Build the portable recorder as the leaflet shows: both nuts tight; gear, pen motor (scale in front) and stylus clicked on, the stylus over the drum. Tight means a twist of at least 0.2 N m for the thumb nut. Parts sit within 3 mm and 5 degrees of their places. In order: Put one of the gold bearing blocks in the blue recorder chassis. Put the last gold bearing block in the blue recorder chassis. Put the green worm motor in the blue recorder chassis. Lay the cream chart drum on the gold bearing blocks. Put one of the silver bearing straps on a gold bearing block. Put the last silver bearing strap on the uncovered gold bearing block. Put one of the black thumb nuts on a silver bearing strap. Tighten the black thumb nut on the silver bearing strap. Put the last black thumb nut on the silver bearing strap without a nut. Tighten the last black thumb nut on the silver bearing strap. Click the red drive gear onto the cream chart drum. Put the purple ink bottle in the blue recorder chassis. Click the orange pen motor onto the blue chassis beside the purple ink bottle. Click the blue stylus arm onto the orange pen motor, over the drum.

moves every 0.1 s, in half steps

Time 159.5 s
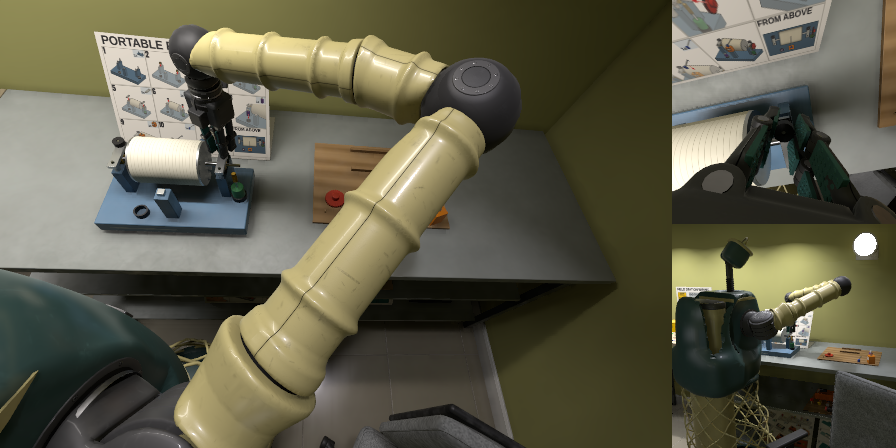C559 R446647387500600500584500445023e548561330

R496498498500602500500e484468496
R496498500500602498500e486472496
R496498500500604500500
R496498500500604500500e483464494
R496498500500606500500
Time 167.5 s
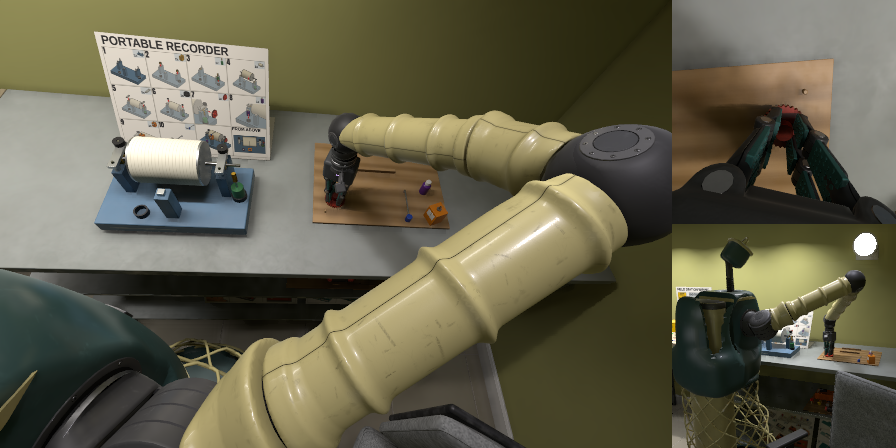C559 R520679379500600500406500534018e573553295

R490476501501498510500
R482464500500496518500e528518465
R470454501501492532500
R457454503501490546500
R447462502502488559500
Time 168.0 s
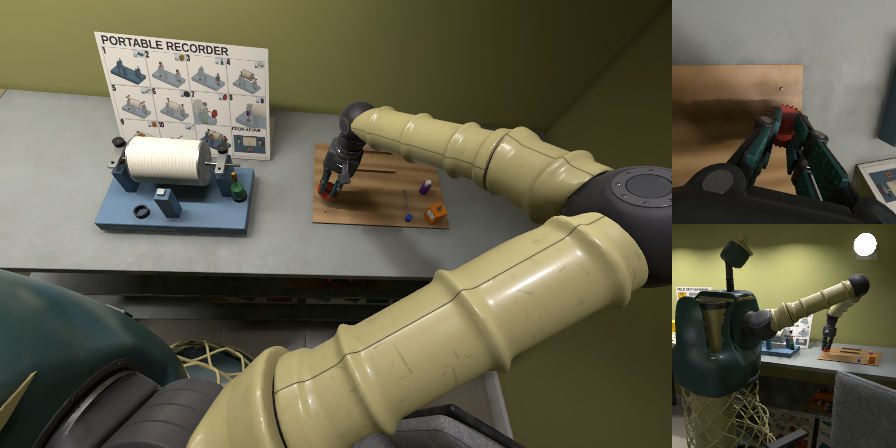C559 R514670379478597500407479529018e580559287

R443472502503486565500e553600457
R441480502507486565500e546608465
R443482504509488567500e537608474
R441482504509490567500e528604483
R441482502511490566500e521602488
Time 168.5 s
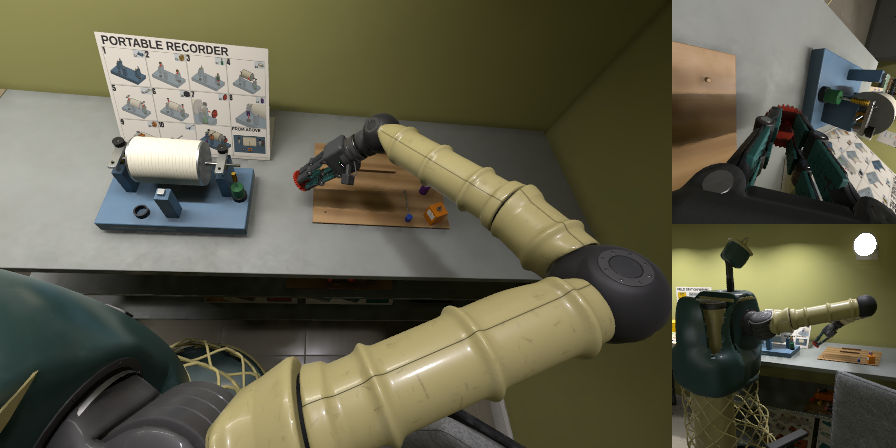C559 R498663380427569498432429516018e591585279

R441484502513492566500e512596497
R441484502513494564500e506576505
R431484503511496562500
R421484502512498560500
R417488501511500551500
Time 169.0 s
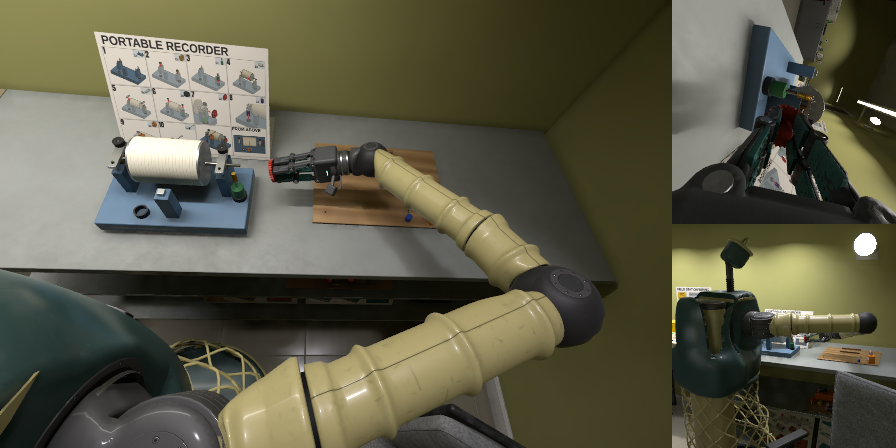C559 R481658380402520498480402503018e591607282

R422492500508500539500
R436496499504500523500
R452500499503500512500
R472498499
R488500499
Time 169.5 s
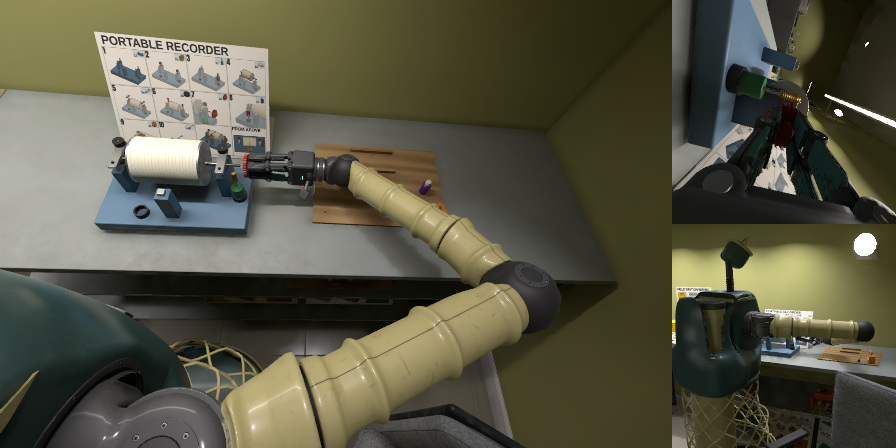C559 R466657380400500498500400499018e588617288

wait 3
R498500500
hold
R498500500
hold
hold
R498500500
R496500500498502500500
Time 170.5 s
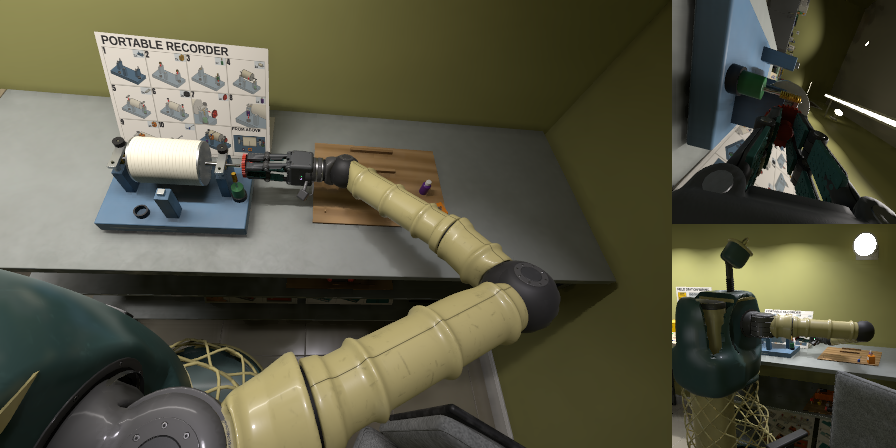C559 R466657380400500498500400499018e588617289

R492500499
R490500499
R488500501
R488500501
R488500499
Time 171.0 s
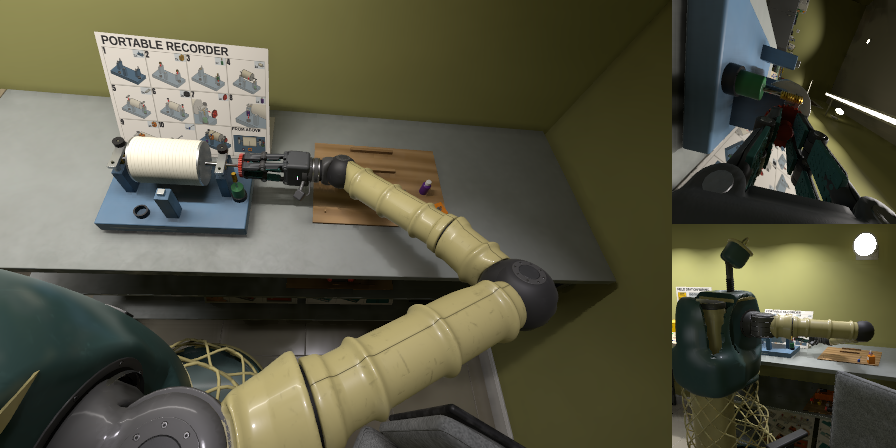C559 R464657380400500499500400500018e588617289

R486500498
R482498498
R478498500
R496500500
hold
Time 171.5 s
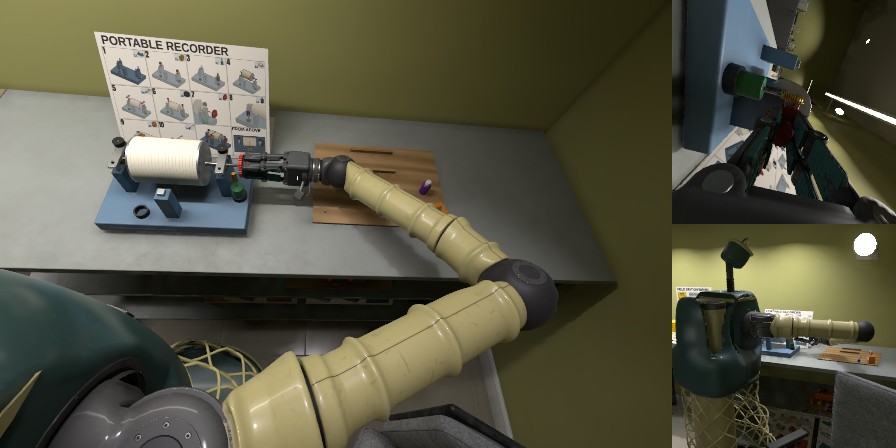C559 R464658381400500499500400500018e588617290

R496498500
hold
hold
R496498500
hold
R494498497
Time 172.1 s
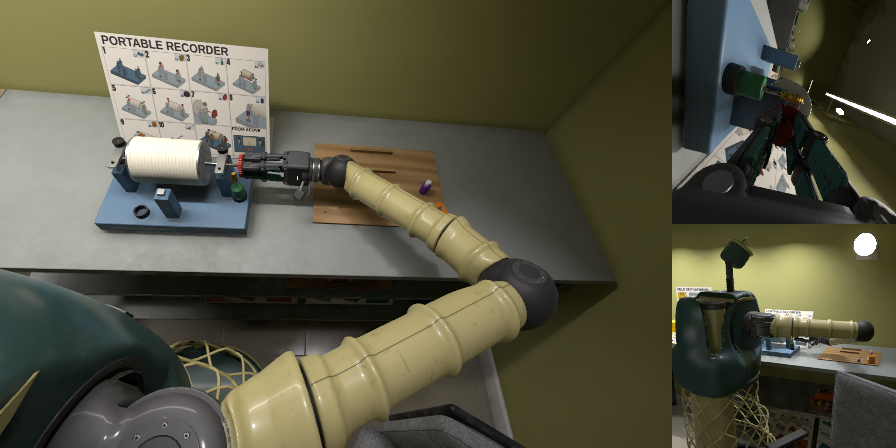C559 R464658381400500499500400500018e588617290

R494500497500498500500
R490500499
R486498498
R480498498
R476498497
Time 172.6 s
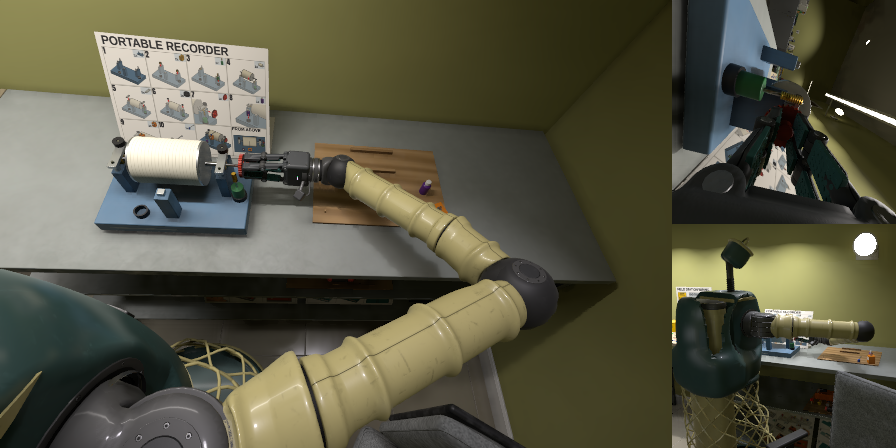C559 R464658380400500498500400500018e588617290

R474498499
R494498499
hold
hold
hold
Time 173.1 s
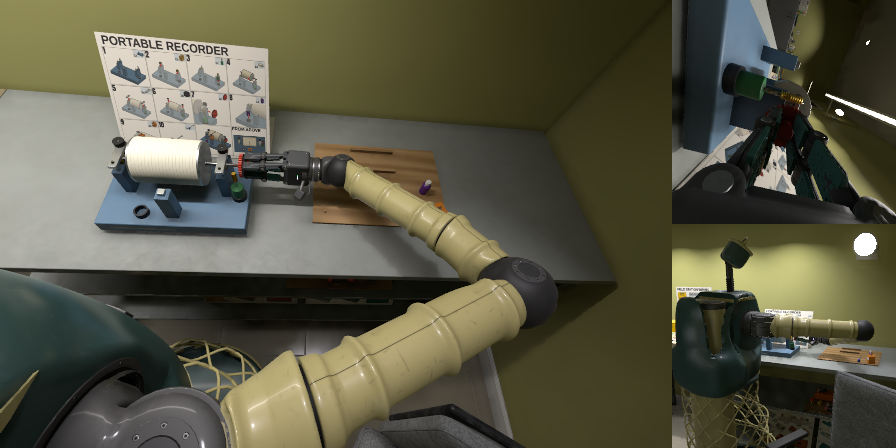C559 R464658381400500498500400500018e588617290

R494498499
hold
R494498497
hold
hold
R494498499
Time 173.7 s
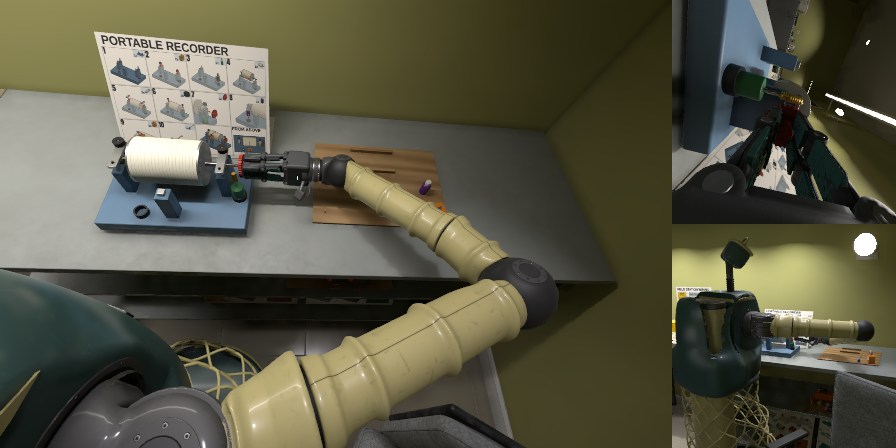C559 R464658380400500498500400500018e588617290

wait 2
R492498497
R494496499
R494496501
hold
R492498501
R492500501
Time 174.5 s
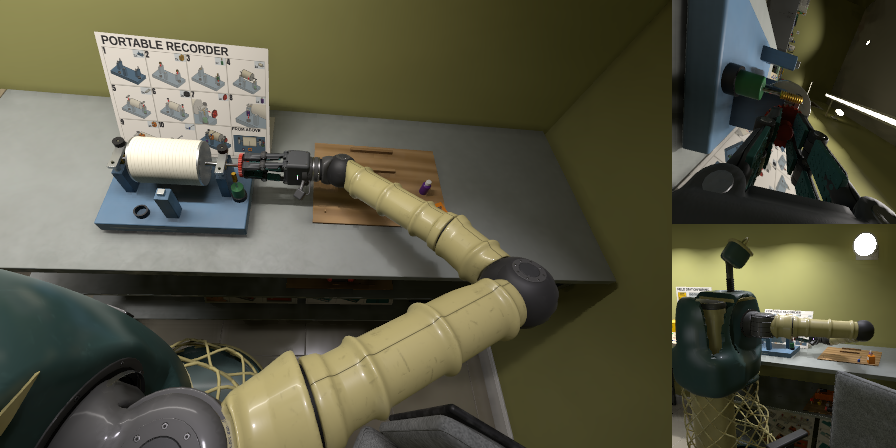C559 R464657381400500498500400500018e588616290

R494500501
R492502501
R492504499500500500500
hold
R492502497
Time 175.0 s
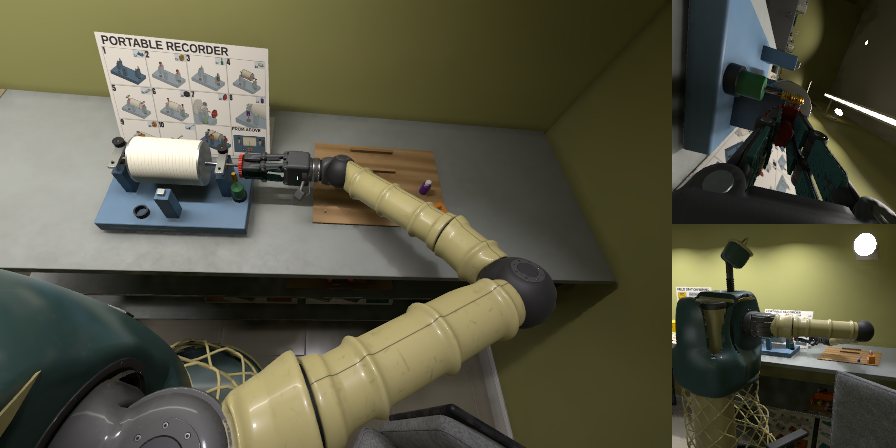C559 R464658381400499498501400500018e587617290

R492500495
hold
R494498495
R494496495
R494494497
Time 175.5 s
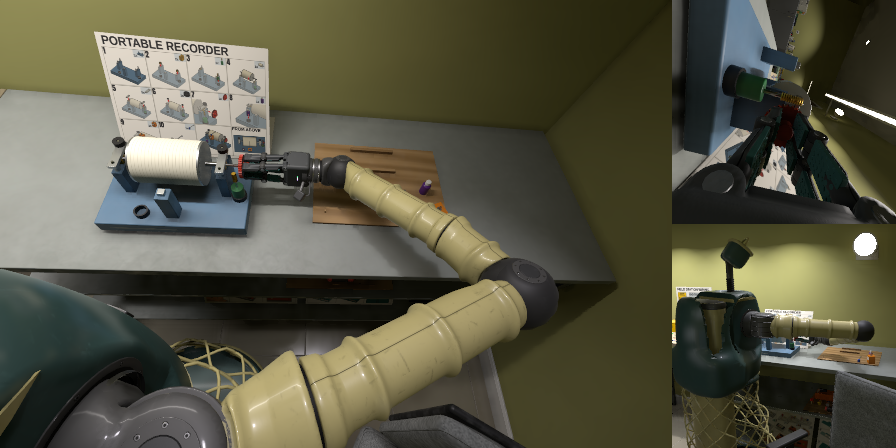C559 R464658380400500498500400500018e588617290

R492492497
R492492499
R498498502
R498502502
R496502500
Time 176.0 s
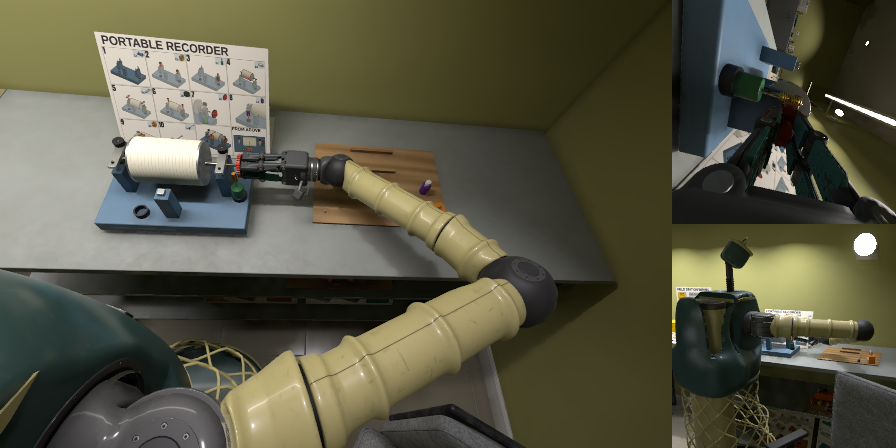C559 R463657380400500497500400500018e587616290

R492500499500502500500
R490498499
R488500499
R488500501
R488500501
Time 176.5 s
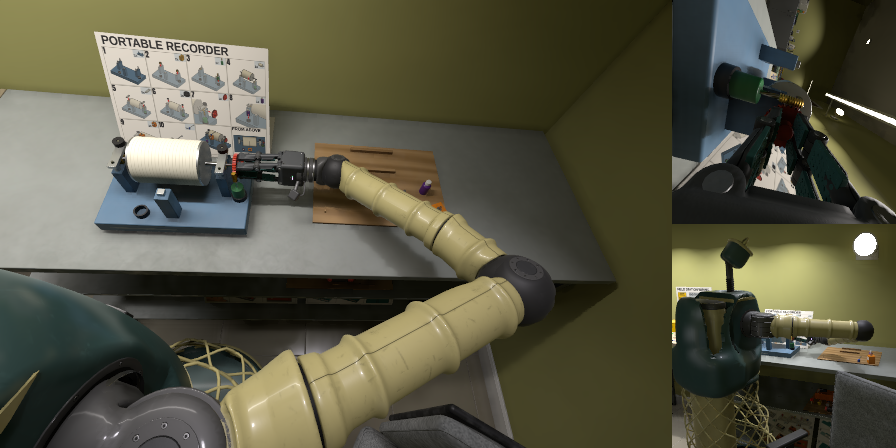C559 R460657380400500498500400500018e587617291

R488498501
R486500498
R484500500
hold
R484498498500500498500
R486498498
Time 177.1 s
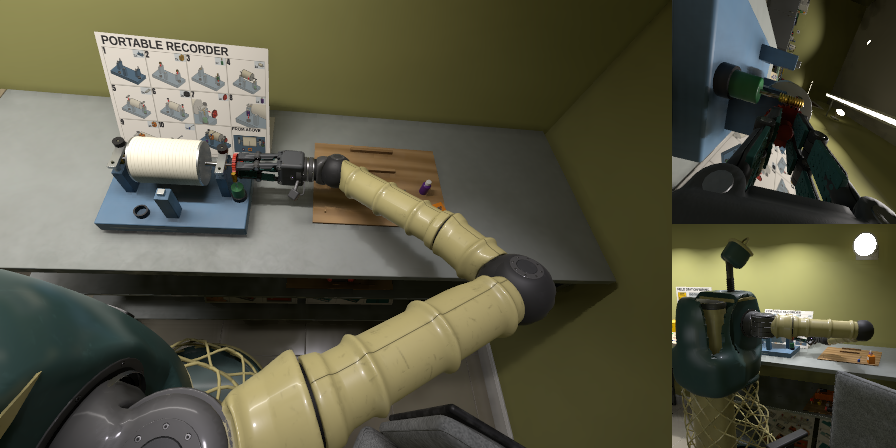C559 R460657380400500498500400500018e587616292

R486498498500498500500
hold
R496498500500500500500
hold
hold
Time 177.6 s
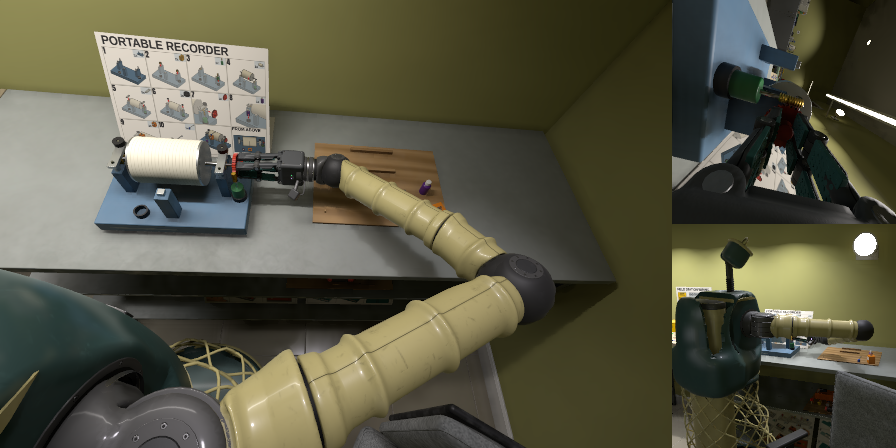C559 R460657380400500498500400500018e587616292

hold
hold
R500498500
R502498498
hold
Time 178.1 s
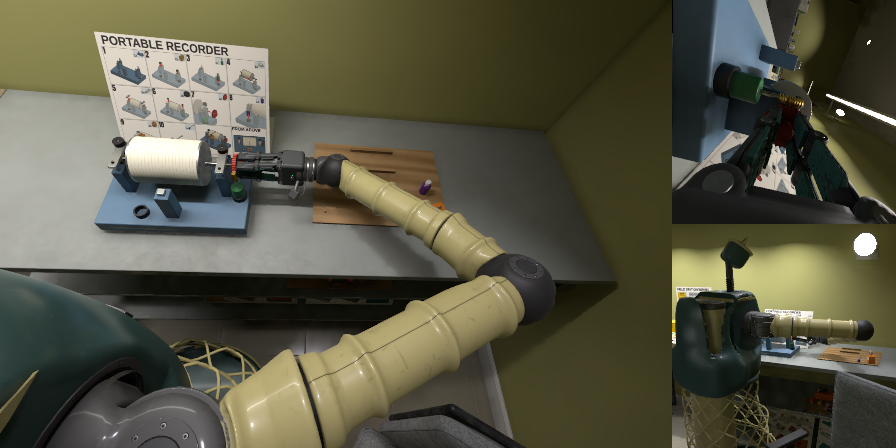C559 R460657380400500498500400500018e587616291

hold
hold
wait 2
R500500500500500500526
hold
hold
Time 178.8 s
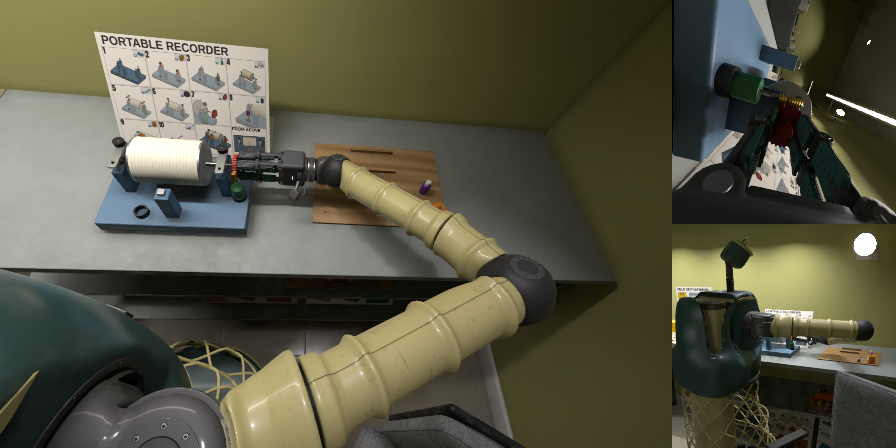C559 R461657380400500498500400500028e587616291

hold
R500500500
R504500500
R518500502500500498500
R538500502500500496500
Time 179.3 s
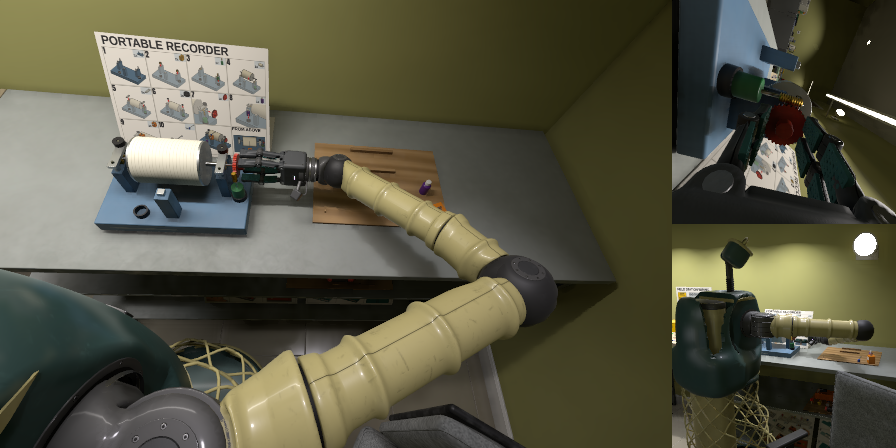C559 R463657380400501498499400500044e588616290

R564500503501500490500
R588502504502500484500
R608504506503500476500
R616504507503498468500e517454458
R620504509506498460500
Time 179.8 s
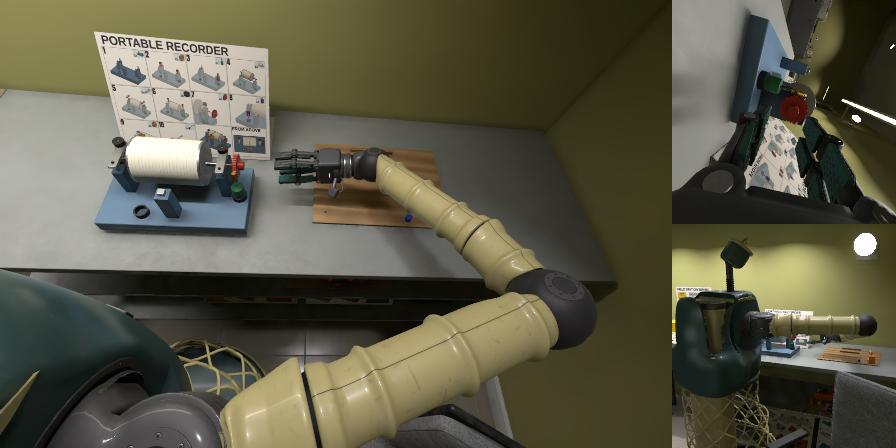C559 R487658381402518499482402498044e592606280

R622506511505498454500
R621506515505498450500
R621506515506496448500
R621506515506496448500e500454486
R625506514506496446500
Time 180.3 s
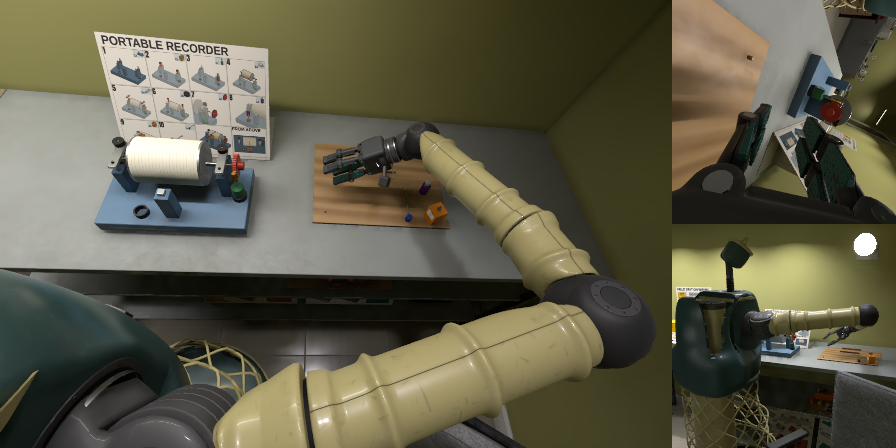C559 R520660385418558499443418492044e593592273

R627506512504496446500
R625504512504494446500
R623504513504494446500e492458503
R625504514504494444500e491462505
R623506513502494446500e489462507
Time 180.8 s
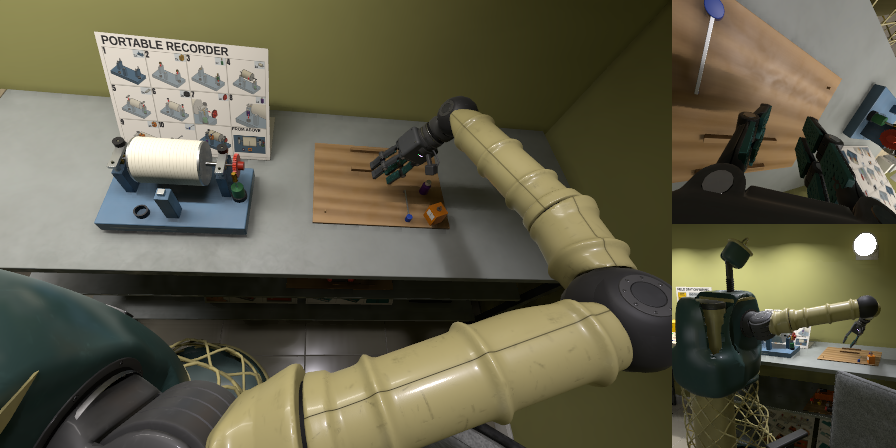C559 R555662388454589499412454486044e592581272

R621506513502494446500e489466511
R611506512501494450500
R601504511503496456500
R580504509502496464500
R558504506501496472500
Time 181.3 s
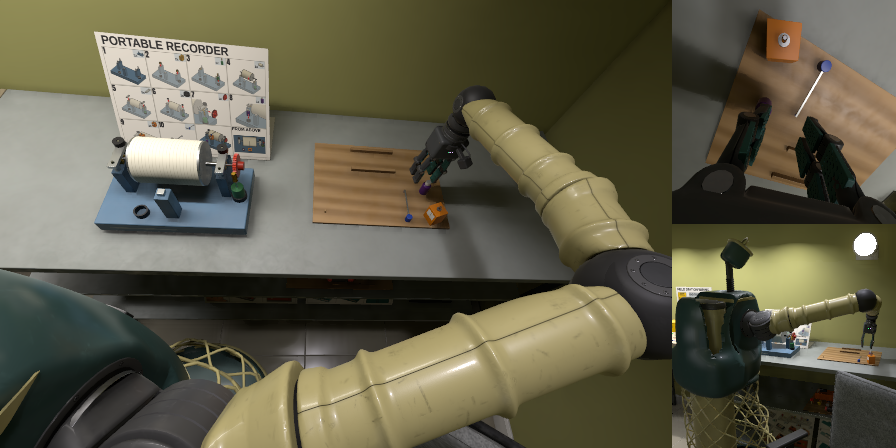C559 R583663391492600500402492481044e590574275

R534502504500498482500
R516502502
R504500500500500496500e502506500
hold
R498500500
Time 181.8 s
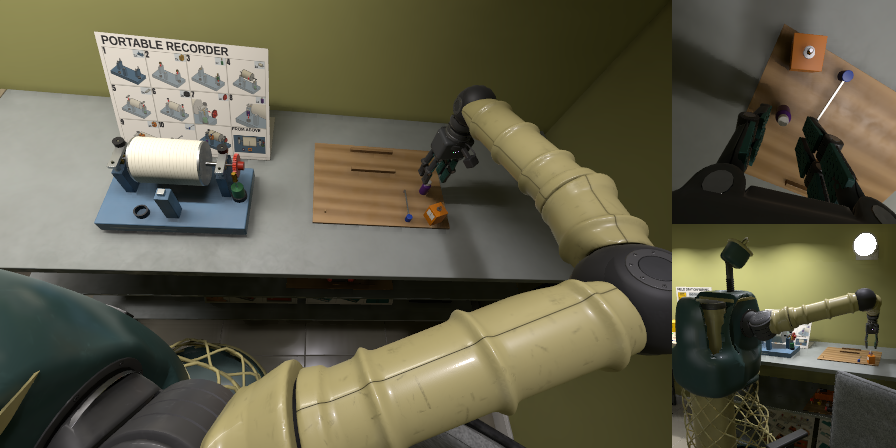C559 R588664391500600500402500481044e589574275

hold
hold
hold
hold
R498504500
R498512500
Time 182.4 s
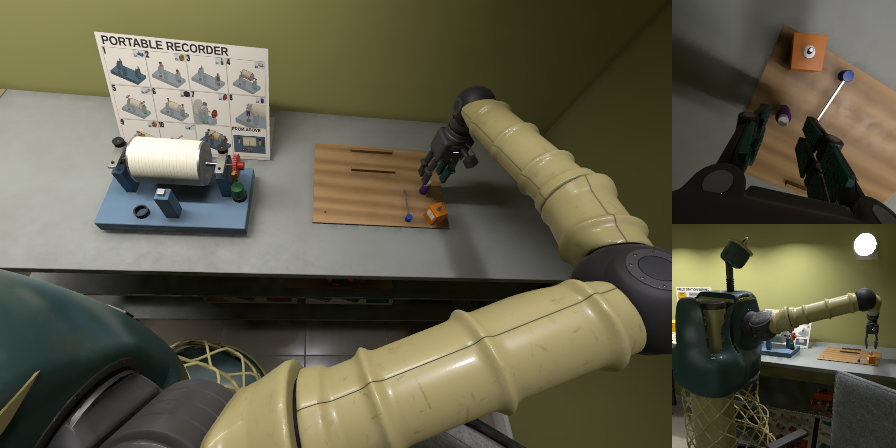C559 R588664391500600500402500481044e589574275

R498530500
R500546500
R500548498
R500540500
R500524500
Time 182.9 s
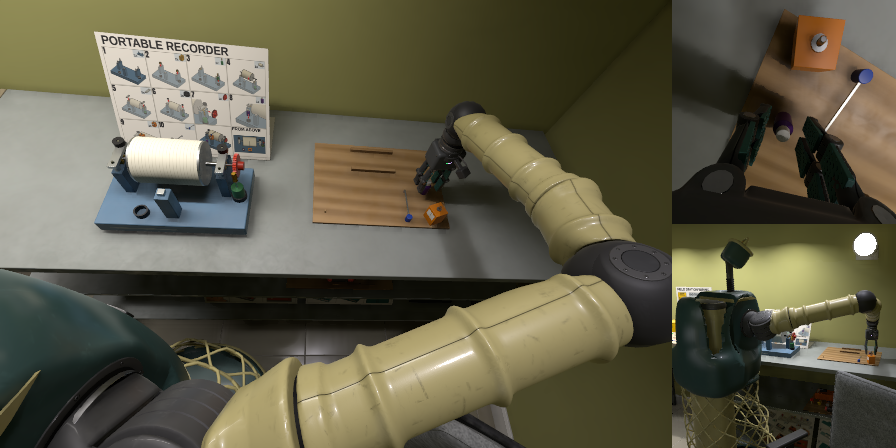C559 R588675391500600500402500481044e589577278

R498510500
R498502500
R498500500
hold
hold
R498498500500500500460
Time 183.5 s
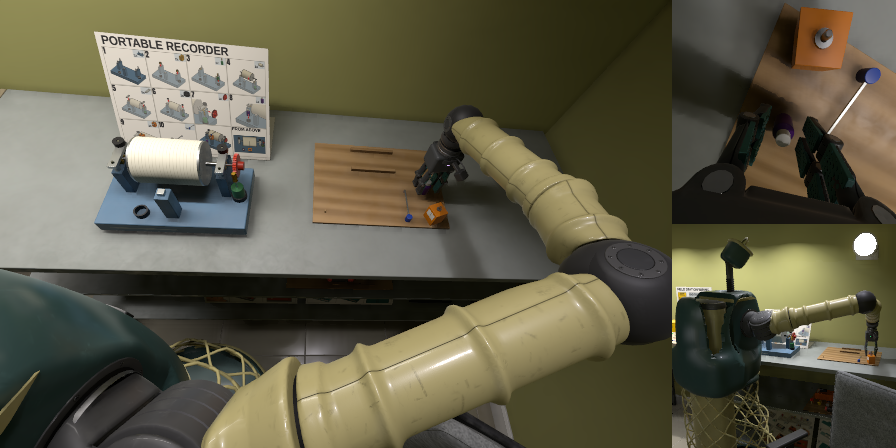C559 R588677391500600500402500481044e589577278

R498498500500500500460
R500498500500500500460
R500498500500500500474
R498500500
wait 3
R498494500
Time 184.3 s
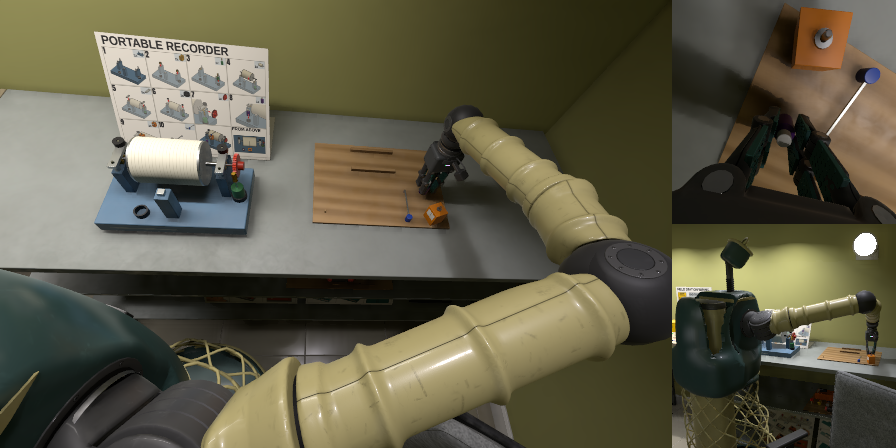C559 R588676391500600500402500481022e589577278

R494488499e502502496
R482472496e501492492
R467456492e499482488
R439446487500498500500e500478482
R415444485498496500500e498472486
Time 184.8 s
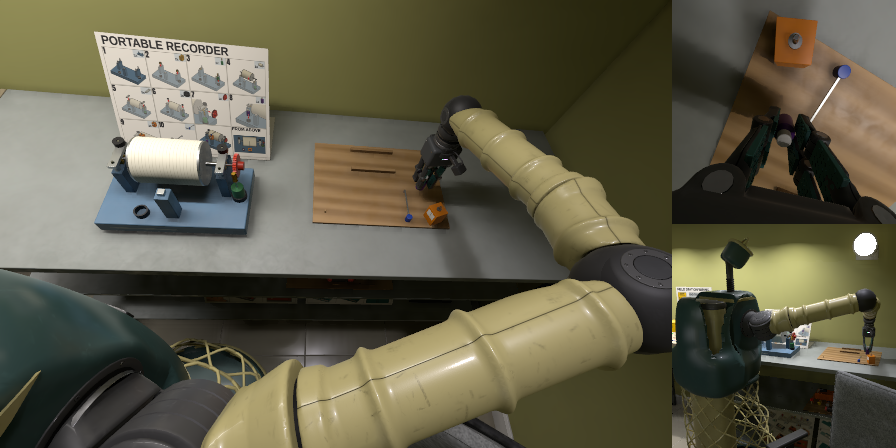C559 R581668390500600501402500480022e589574275

R395450483498496500500e493466491
R382458479498496500500e492472497
R378466477
R376468476500496502500
R376470476e484470514
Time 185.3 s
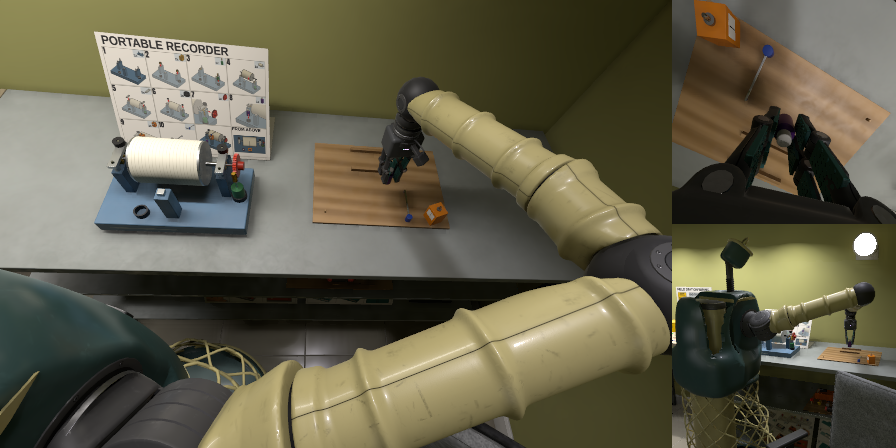C559 R551657384501600501403501477022e587565274

R376468476500496502500e482470518
R376468476498496502500e479468526
R376468476498496502500e474466533
R376472476e472464535
R376472476500496502500e468462539
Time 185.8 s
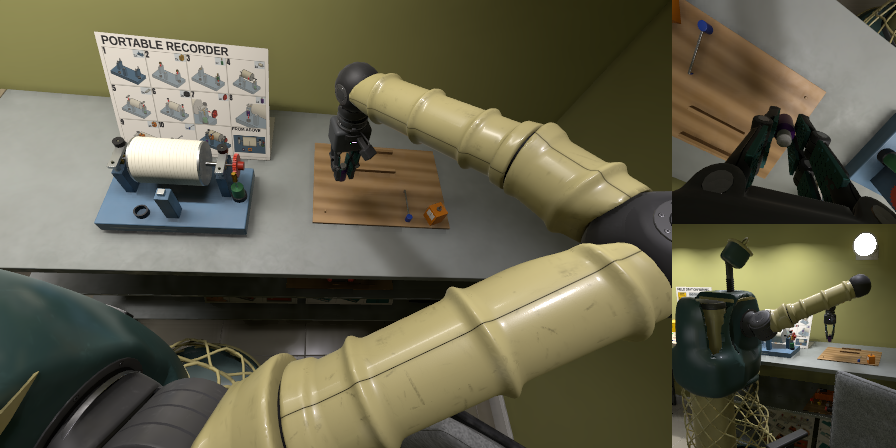C559 R518649377501600500403501474022e581556281

R378470477e463460542
R376470476500496502500e457460546
R376470478e450458551
R378470479500496502500e446458552
R376472476498496502500e442458556
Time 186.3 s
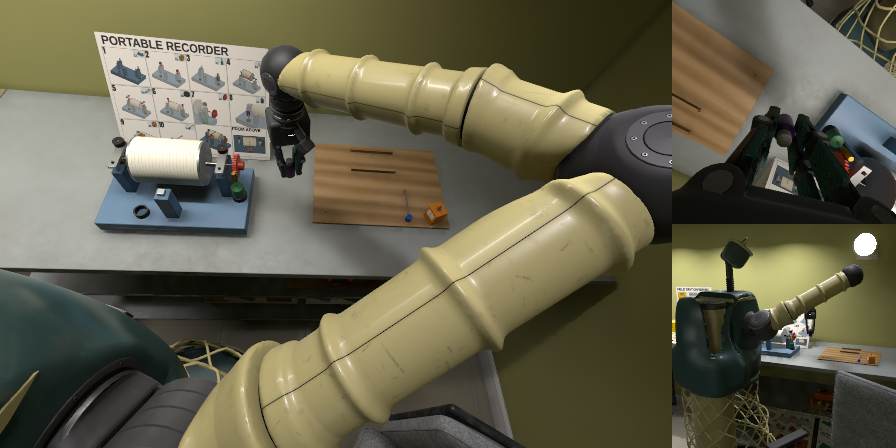C559 R485641371501600501404501471022e568544294

R376472478498496502500e438460556
R378472479500496502500e432460555
R376470476500496502500e428458553
R376470474e422460552
R376470476500496502500e418462551
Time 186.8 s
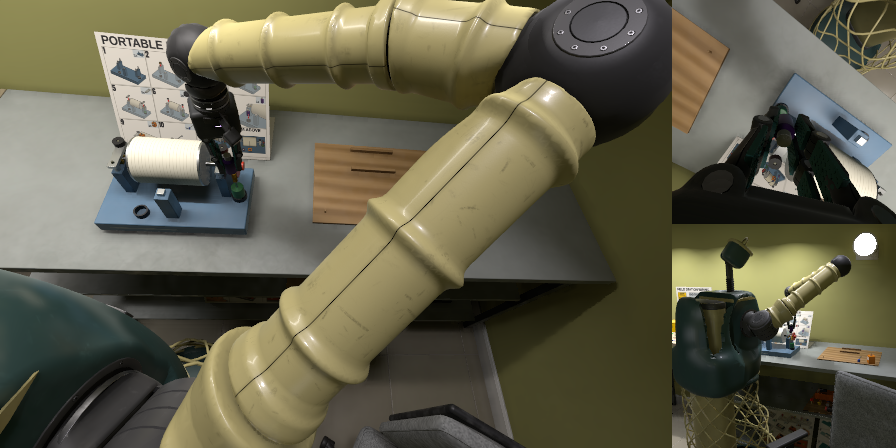C559 R453634365501600500405501468022e549532308

R374474476500496502500e412464553
R372480476500496502500e406468552
R374492476e402476554
R378506479500496502500e400482553
R384530479500496502500e395494559
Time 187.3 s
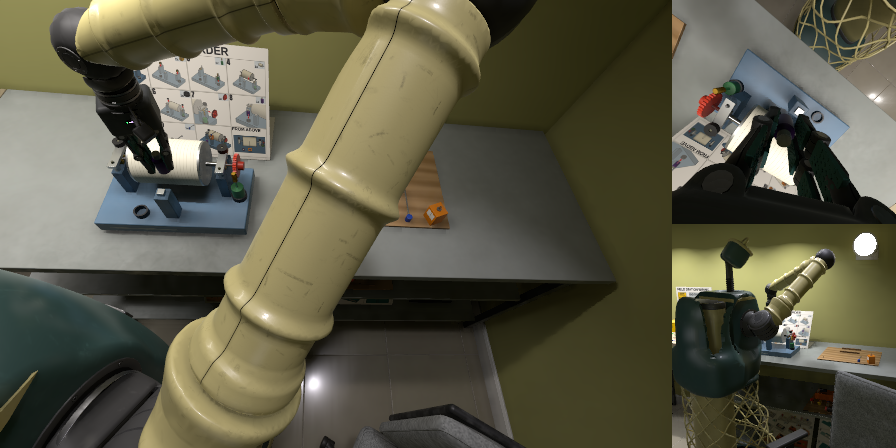C559 R420630358501600500407501464022e523524322

R393554480e397506561
R413580485500498502500e407520560
R435596489e419532558
R458598493500498502500e434536551
R474592495e449534543
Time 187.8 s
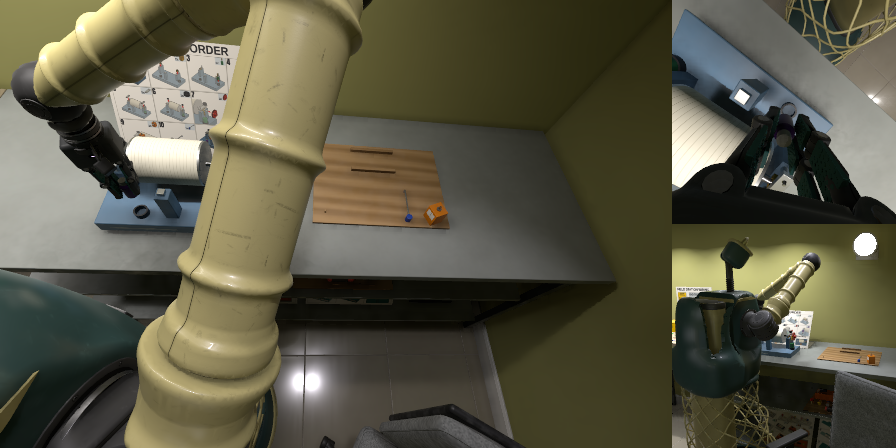C559 R399651354501600500407501463022e499529337

R486572496e467528531
R492548499e478520520
R496528500
R498514500
R500504500
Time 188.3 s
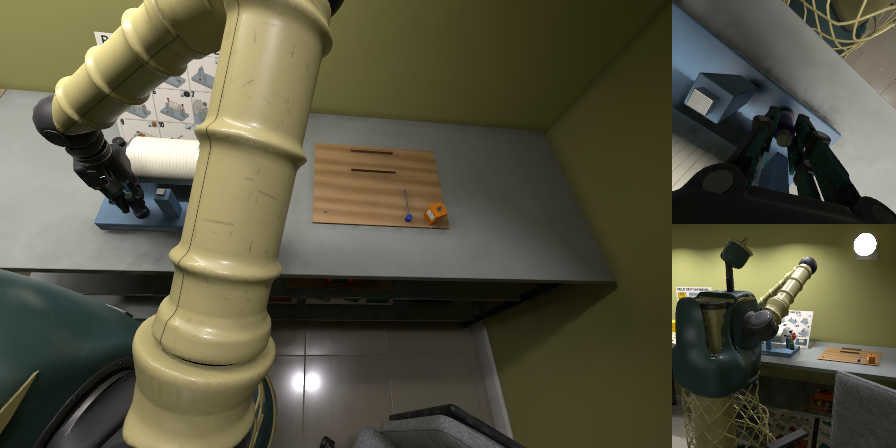C559 R397663354500600500407500462022e493534342

hold
hold
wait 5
R502500500
hold
hold
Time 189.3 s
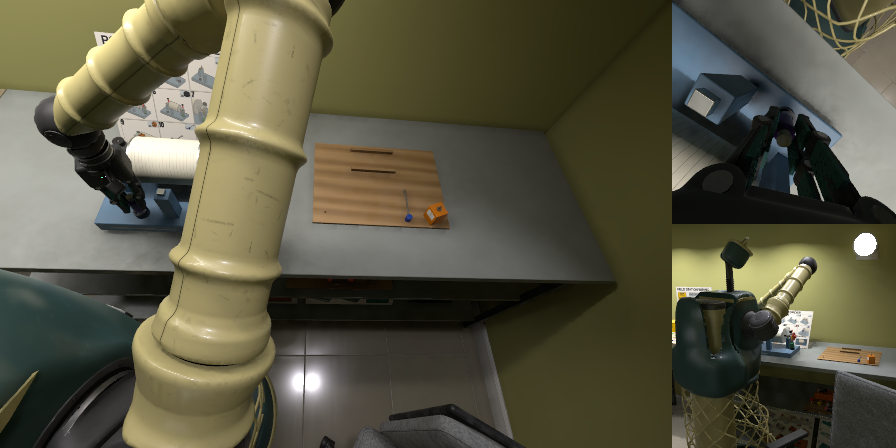C559 R398663354500600500407500462022e494534342

hold
R498500498
R498502498
R500506498
R500508498
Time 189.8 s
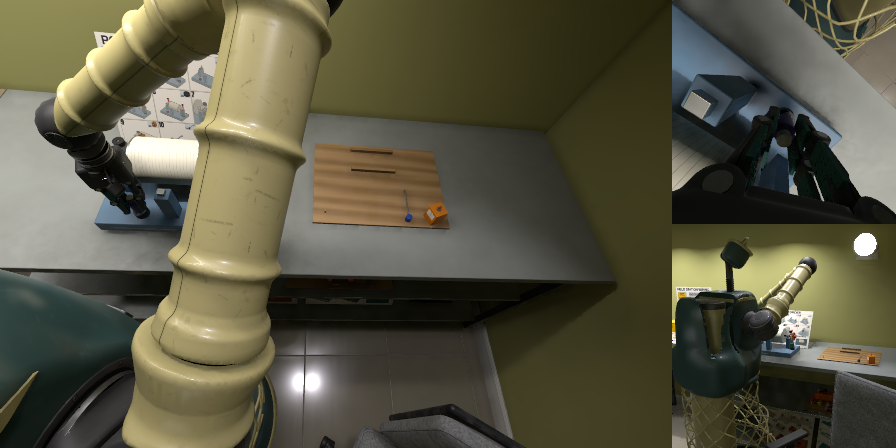C559 R398664354500600500407500462022e493534342

R500508500
R500508500
R500510500
R500510500
R500508500
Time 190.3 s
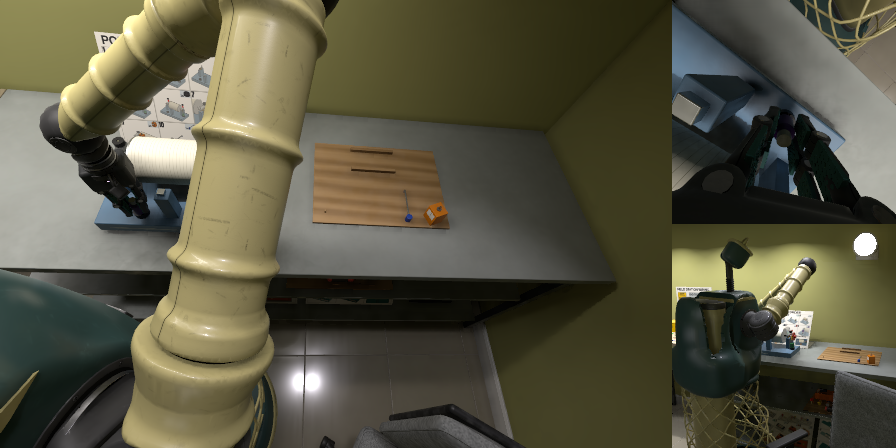C559 R398667354500600500407500462022e492535343

R500508500
R500510500
R500510500
R500508500e501508506
hold
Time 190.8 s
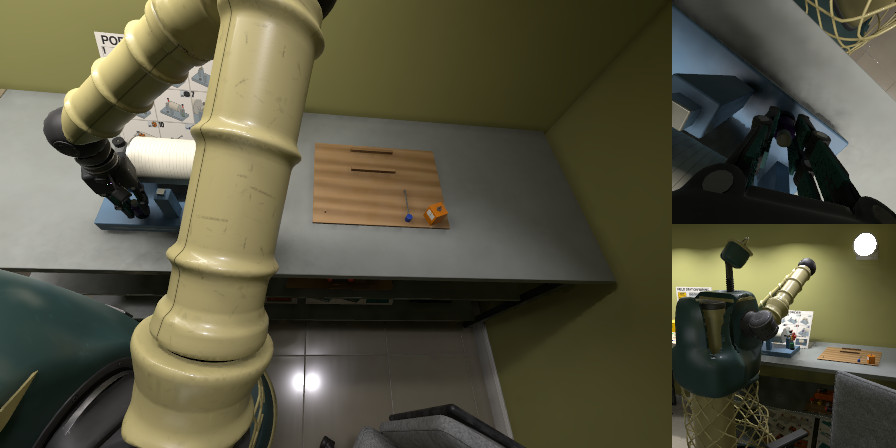C559 R398668354500600500407500462022e491536344

hold
hold
R500500500
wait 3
R500500500500500500521
hold
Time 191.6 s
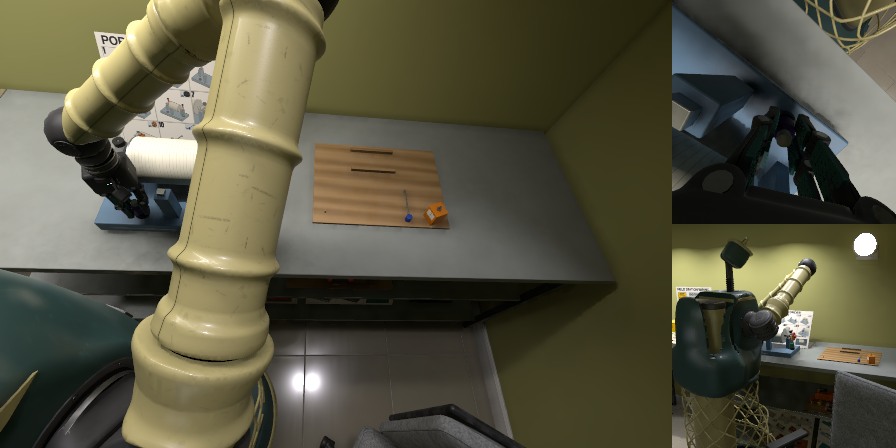C559 R398668354500600500407500462027e492536344

hold
hold
hold
R498496500
R498484498
R498462498
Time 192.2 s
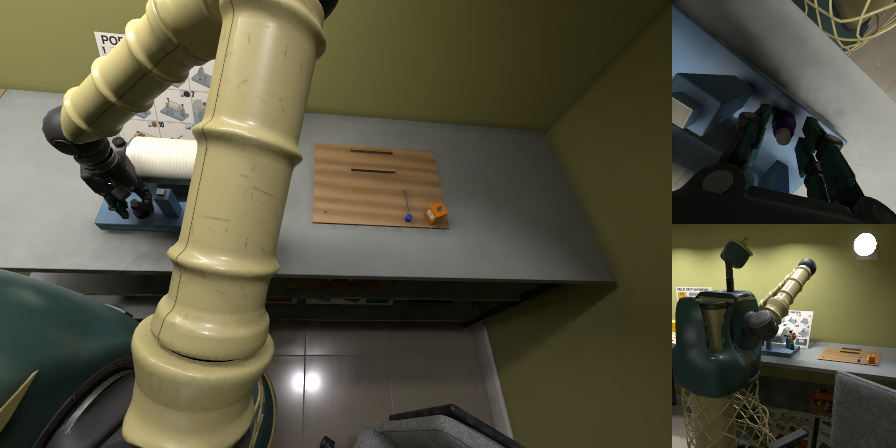C559 R398667354500600500407500462044e492536344

R500436498e527474477
R504410498e540466466
R514396500e549462457
R532390503e566460449
R556404504e582470445
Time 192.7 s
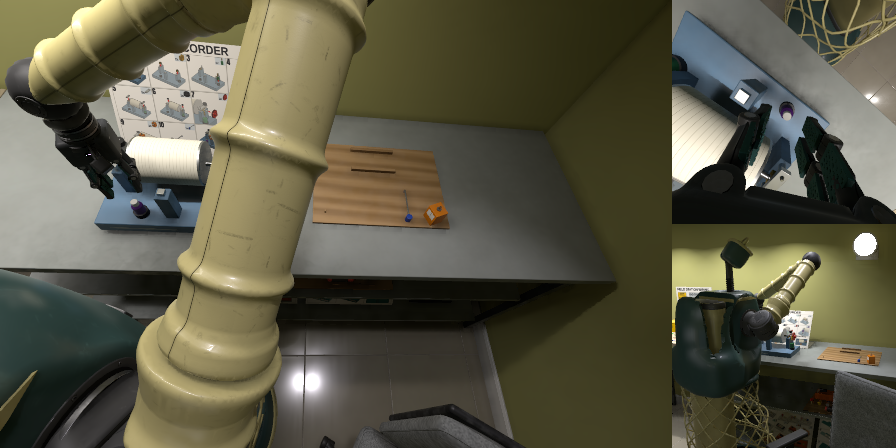C559 R401643354500600500407500462044e504526334

R584432507e597486444
R606462509e607500445
R620486511e611512446
R624506509e608522447
R626518508e607530445
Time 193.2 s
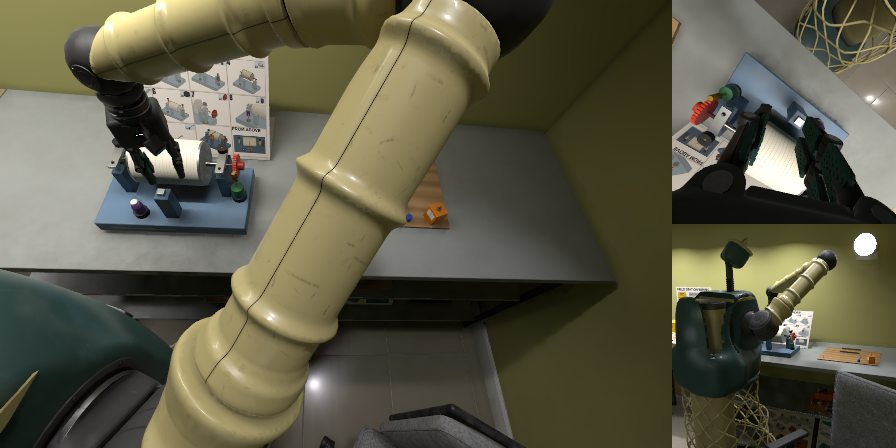C559 R425634356499600500407500462044e532527319

R626522508e603534443
R626522508e597536438
R628522508e596538432
R628520510e590540429
R626520510500498498500e582542428
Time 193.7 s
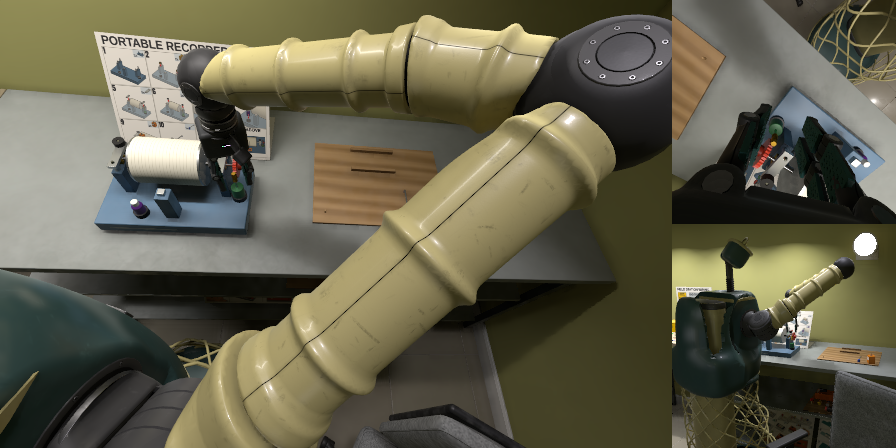C559 R463639358499600500407499462044e559537301

R626522508e578544426
R624522507e570546425
R624520507e564548427
R624520509e558548426
R624520507e552546427
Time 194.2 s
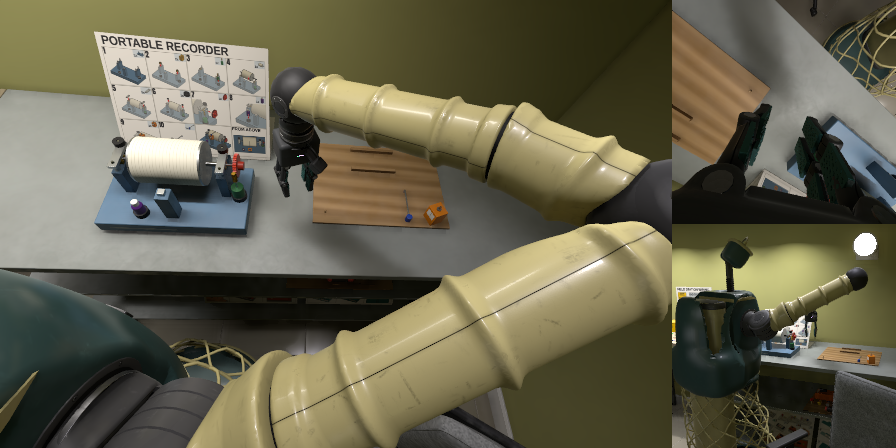C559 R496645361499600500408499461044e578550280

R624522507e546548431
R624520507e541546434
R624520509e535546439
R626522508e531544441
R628524508e526542444
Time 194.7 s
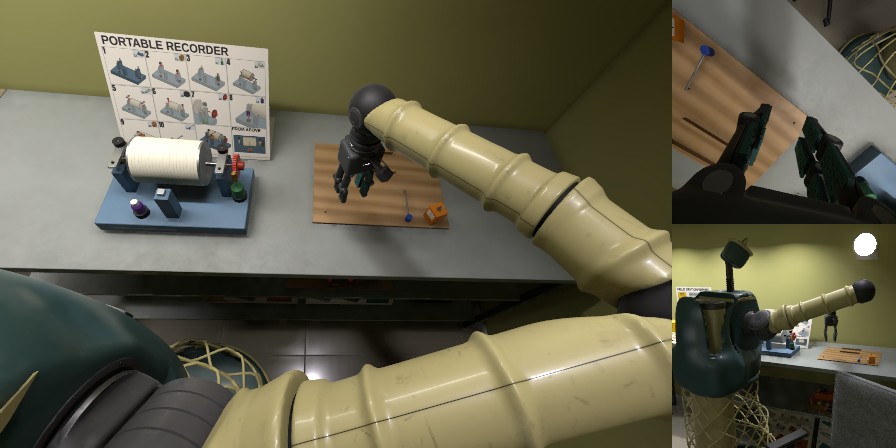C559 R529650363499600500408499461044e590563262

R626522508e521540454
R624522507e518538460
R626522510e516536464
R624522509
R624520507
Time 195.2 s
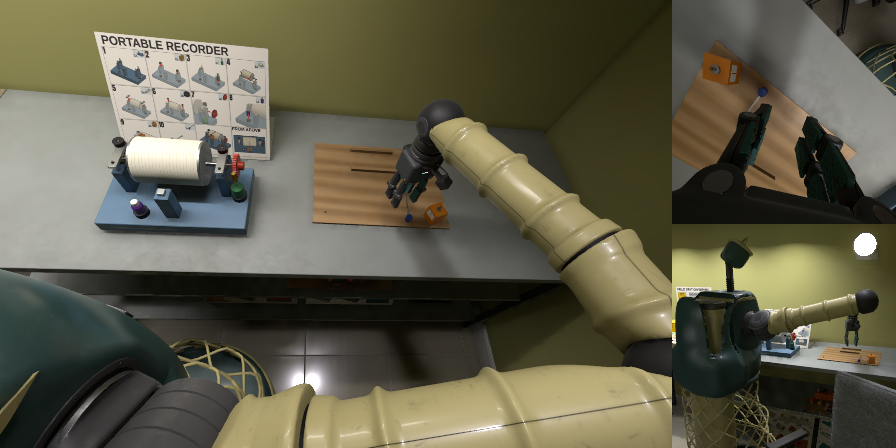C559 R563656365499600500408499461044e594573251

R620518505
R608516506e505518489
R590518504e504518496
R564514503e502510500
R538510502e502506502
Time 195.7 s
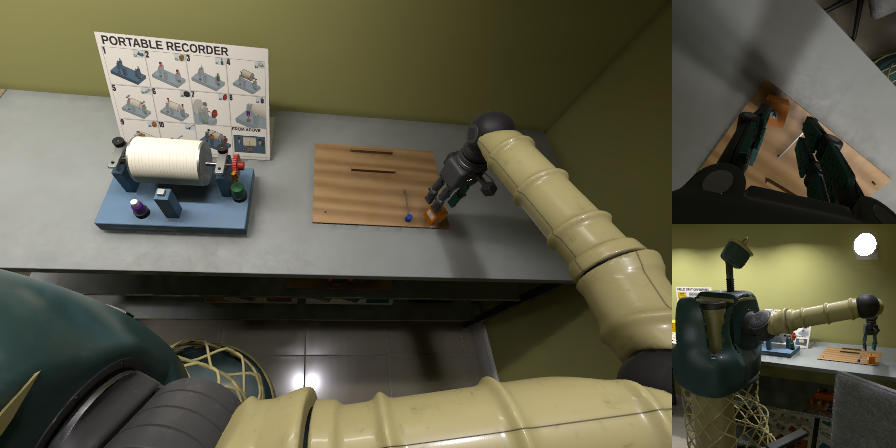C559 R590660367499600500408499461044e596578249

R516506502
R506502501
hold
hold
hold
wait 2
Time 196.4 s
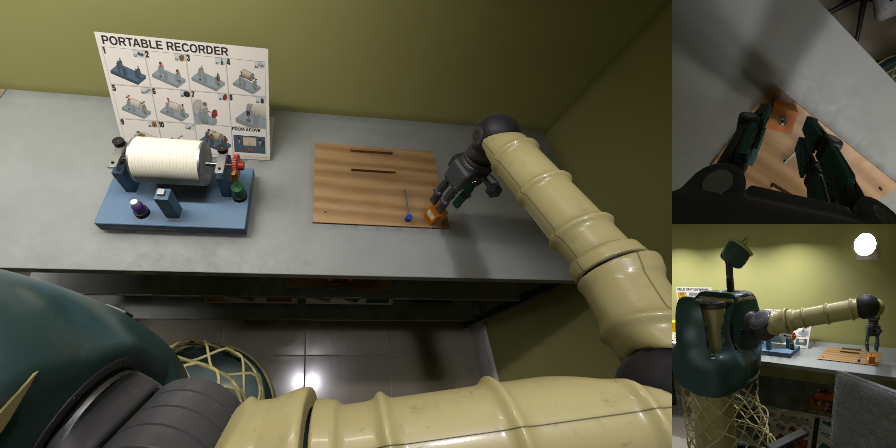C559 R592661367500600500408500461044e596578249

hold
hold
R496498502
hold
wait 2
R498506500500500500515
